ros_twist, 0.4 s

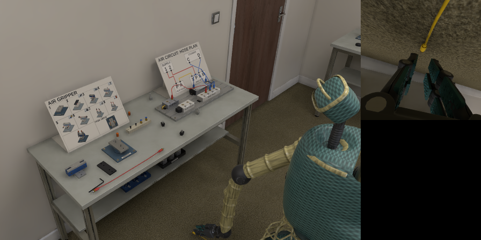R 685 -7 66, 84 1 -54, -2 100 -1, 24. Base. Camera -25 1299 2029, 45 -69 -57, -83 -55 0

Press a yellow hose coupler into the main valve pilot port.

twist: {linear: {x: 0.021, y: -0.003, z: -0.025}, angular: {x: 0.01, y: 0.01, z: 0.00}}
gripper: {position: 0.024}
cmd_vel: {linear: {x: 0.000, y: 0.000}, angular: {z: 0.000}}
